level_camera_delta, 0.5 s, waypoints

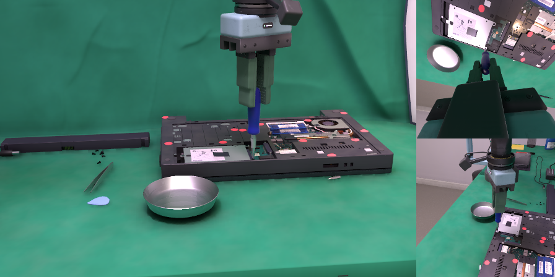R 67 201 733, -1 100 0, 83 1 56, 19. Camera 337, -1 34 94, 100 2 0

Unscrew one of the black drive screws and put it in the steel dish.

R500498500501483499491
